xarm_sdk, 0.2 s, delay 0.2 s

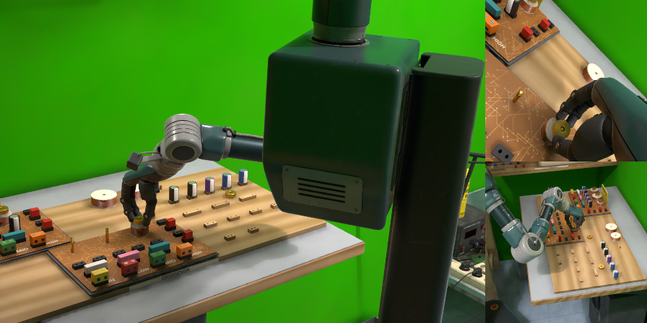R 483 -263 58, 0 1 -100, 93 -38 0, 18, tips 15 29 124, 24 62 125, 6 61 125, -10 42 56, -22 41 51. Base. Camera -150 931 705, 31 -88 -36, -94 -35 4
arm.set_servo_cartesian([482.8, -263.2, 58.1, 179.9, -0.4, 68.0])
arm.set_gripper_position(156)
arm.move_thumb(15.0, 28.9, 123.9)
arm.move_index(23.6, 61.9, 124.9)
arm.move_middle(5.8, 61.2, 124.8)
arm.move_ring(-9.8, 41.9, 56.4)
arm.move_little(-21.7, 41.2, 51.2)
base.move(0.0, 0.0, 0.0)

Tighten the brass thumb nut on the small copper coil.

arm.set_servo_cartesian([482.6, -262.8, 58.4, 179.7, -0.1, 28.0])
arm.set_gripper_position(22)
arm.move_thumb(17.5, 45.6, 118.7)
arm.move_index(22.6, 54.2, 122.7)
arm.move_middle(5.4, 53.3, 122.0)
arm.move_ring(-10.7, 42.7, 55.6)
arm.move_little(-21.0, 40.5, 52.0)
